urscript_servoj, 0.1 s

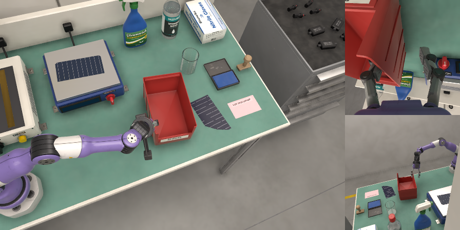R joints 55 48 65 -42 46 -54, 371 -296 97, 49 11 -86, -53 82 -20, 53. Camera -4 -462 988, 45 10 -89, 38 -92 9
servoj([0.9532, 0.8361, 1.1264, -0.7366, 0.8095, -0.9451])
rq_move(90)

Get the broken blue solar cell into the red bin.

servoj([0.9378, 0.8482, 1.0968, -0.7523, 0.8458, -0.8456])
rq_move(150)
